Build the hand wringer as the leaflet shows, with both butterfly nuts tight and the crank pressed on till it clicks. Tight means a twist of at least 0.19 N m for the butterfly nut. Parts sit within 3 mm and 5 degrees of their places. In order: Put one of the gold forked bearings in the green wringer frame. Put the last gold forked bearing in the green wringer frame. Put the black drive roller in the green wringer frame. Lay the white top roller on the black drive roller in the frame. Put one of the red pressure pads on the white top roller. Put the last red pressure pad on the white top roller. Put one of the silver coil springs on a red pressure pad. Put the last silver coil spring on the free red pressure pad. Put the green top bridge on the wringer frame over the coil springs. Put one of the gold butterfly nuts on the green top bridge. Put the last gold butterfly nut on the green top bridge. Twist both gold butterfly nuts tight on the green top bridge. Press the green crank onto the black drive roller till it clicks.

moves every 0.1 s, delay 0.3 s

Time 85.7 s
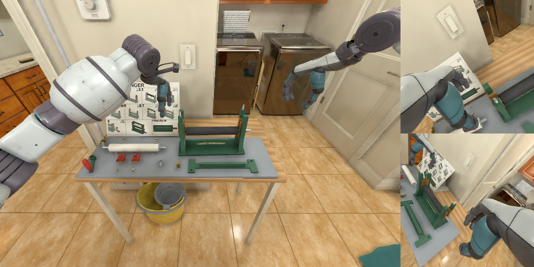C538 R590566383500600500455500589048t521524653i534593655m510592655e664522264 L462586405499600492501492400083t522493653i534390655m509390655e388571308 E496538

L450526500498500500500
L451527499498500500500
L453529498e479505477
L458534497499501500500
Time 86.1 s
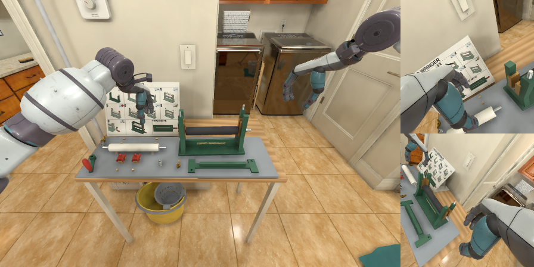C538 R590566383500600500455500589048t521524653i534593655m510592655e664522264 L440595405500599489500489401083t522493653i534390655m509390655e376575298 E496538

L465538496498501500500
L477542495
L489539495499500500500
L497531496
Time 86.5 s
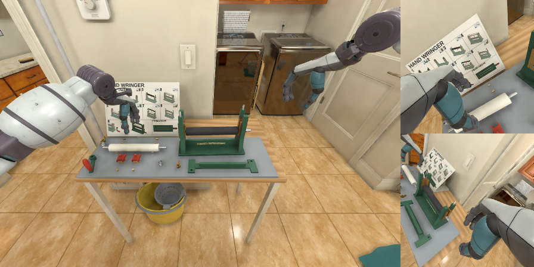C538 R590566383500600500455500589048t521524653i534593655m510592655e664522265 L421609404500599486500486401083t522493653i534390655m509390655e367578288 E496538

L500520498
L501510500
hold
hold
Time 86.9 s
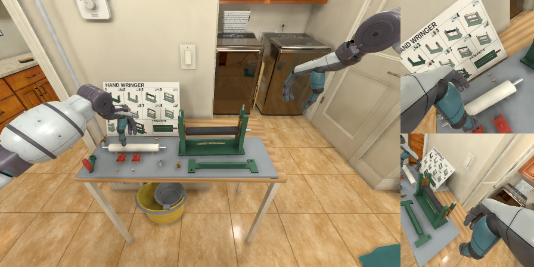C538 R590566383500600500455500589048t521524653i534593655m510592655e664522264 L416624402500599485499485401083t522493653i534390655m509390655e365584283 E496538

hold
L504507499499500500500t500496500i500502500m500503500
L508514499t500492500i500505500m500507500
L510523498t500489500i500509500m500510500e503507500
L509525498500500501500t500488500i500510500m500511500
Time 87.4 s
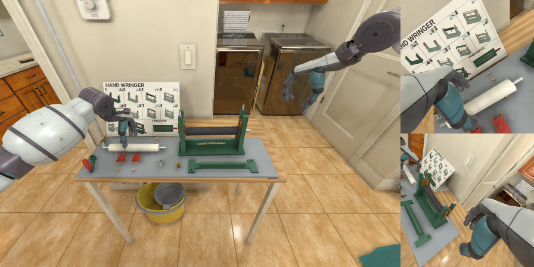C538 R590566383500600500455500589048t521524653i534593655m510592655e664522265 L417626402500599485499485401083t522493653i534390655m509390655e365585282 E496538

L506523497t500490500i500511500m500511500
L503517497t500491500i500511500m501511500
L500509498t500492500i500511500m501511500
Lt500491500i500511500m500511500
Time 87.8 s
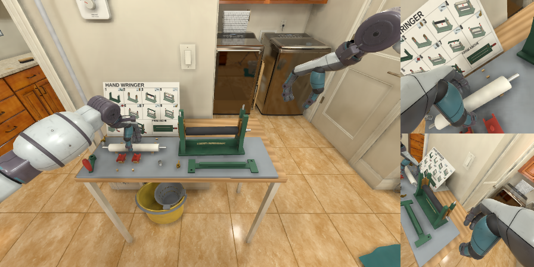C538 R590566383500600500455500589048t521524653i534593655m510592655e664521264 L420635401499599484499484401060t522481653i534400655m509401655e367588282 E496538

Lt500491500i500507500m500506500
Lt500496500i500507500m500506500
Lt500495499i499505499m500505498
Lt502479494i498512496m499512495
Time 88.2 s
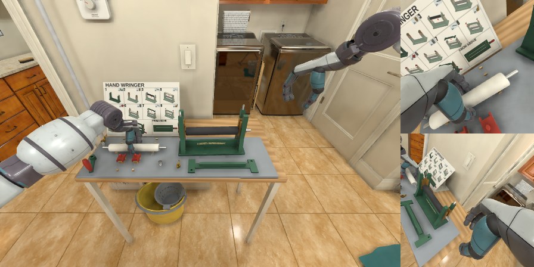C538 R590566383500600500455500589048t521524653i534593655m510592655e664521265 L421638400499599484500484401037t522472653i534414655m509415655e367590282 E496538

L500499500t503464488i497518494m499518492
L500489500t504460485i498519493m499519491
L500475500t504459485i498521494m499521492
L502457500501500500500
L503445500501500500500e495480506
